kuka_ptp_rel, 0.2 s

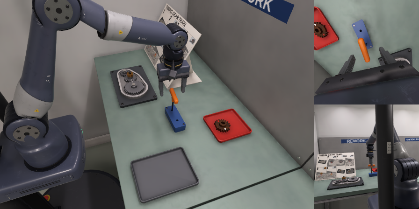R joints -4 37 74 0 70 101, 558 37 138, 0 -1 -100, -99 11 0, 75. Torso joints 491. Base. Camera 309 -533 664, 22 68 -69, 95 -33 -2

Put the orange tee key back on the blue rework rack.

PTP_REL {A1 0.29, A2 -2.58, A3 -1.29, A4 -0.01, A5 3.80, A6 -0.32}
GRIP(88.9)
